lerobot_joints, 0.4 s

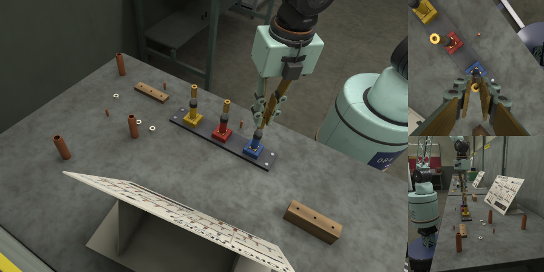R joints 85 15 132 0 33 98, 78 -507 165, 0 0 -100, 5 100 0, 17. Torso joints 50. Base. Camera 545 -819 699, -62 20 -76, 23 97 6
{"j1.pos": 84.6, "j2.pos": 15.2, "j3.pos": 131.8, "j4.pos": 0.0, "j5.pos": 32.8, "j6.pos": 98.0, "grip.pos": 9, "t1.pos": 50.0, "forward.pos": 0.0, "left.pos": 0.0, "turn_left.pos": 0.0}

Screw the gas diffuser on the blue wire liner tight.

{"j1.pos": 84.6, "j2.pos": 15.3, "j3.pos": 131.8, "j4.pos": 0.1, "j5.pos": 32.8, "j6.pos": 137.6, "grip.pos": 0, "t1.pos": 50.0, "forward.pos": 0.0, "left.pos": 0.1, "turn_left.pos": 0.0}
